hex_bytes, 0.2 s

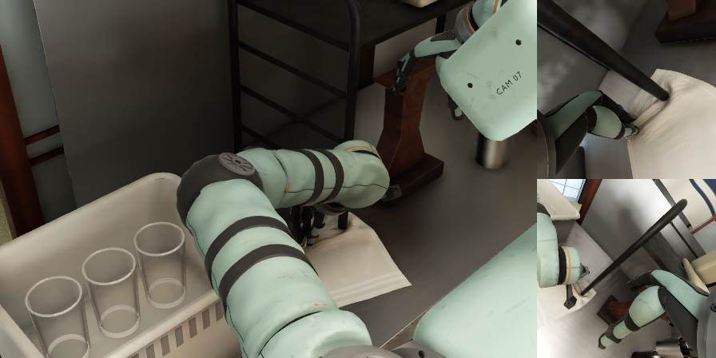R 215 492 857, 0 100 0, -67 0 74, 81, tips 13 -10 103, 18 89 104, 3 90 105. L 55 738 857, -10 99 -6, 54 0 -84, 0, tips 14 -32 106, 17 -44 106, 4 -40 105. Camera 1604, 0 59 81, 100 1 0

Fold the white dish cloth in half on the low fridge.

8018018008008007FF0008008008008008008008008008007BC7FF8058008007FFFFF80E7B47D57F88387EB7FE8137FD
